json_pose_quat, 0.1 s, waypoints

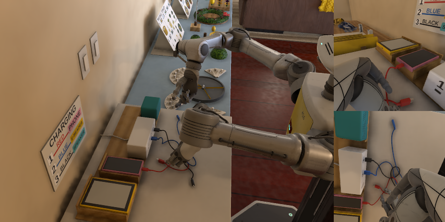R 588 -90 1044, 38 88 -29, -27 -20 -94, 17, tips 15 27 134, 16 74 135, 7 47 80, -11 43 72. L 583 45 848, 57 -17 -81, -28 -96 0, 15, tips 15 -28 134, 16 -72 135, 6 -47 80, -11 -44 71. Base. Camera 461 921 1805, 12 -77 -63, -98 -17 2
{"right": {"position": [0.588, -0.090, 1.044], "rotation": [0.590, -0.770, 0.231, -0.070], "gripper": 0.017, "thumb": [0.015, 0.027, 0.134], "index": [0.016, 0.074, 0.135], "middle": [0.007, 0.047, 0.080], "ring": [-0.011, 0.043, 0.072]}, "left": {"position": [0.583, 0.045, 0.848], "rotation": [0.043, 0.941, -0.136, 0.308], "gripper": 0.015, "thumb": [0.015, -0.028, 0.134], "index": [0.016, -0.072, 0.135], "middle": [0.006, -0.047, 0.080], "ring": [-0.011, -0.044, 0.071]}, "base": [0.000, 0.000, 0.000]}

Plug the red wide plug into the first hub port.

{"right": {"position": [0.588, -0.089, 1.044], "rotation": [0.590, -0.770, 0.230, -0.076], "thumb": [0.014, 0.028, 0.134]}, "left": {"position": [0.584, 0.045, 0.848], "gripper": 0.011, "thumb": [0.016, -0.031, 0.134], "index": [0.016, -0.068, 0.134], "middle": [0.006, -0.047, 0.079], "ring": [-0.011, -0.044, 0.072]}}
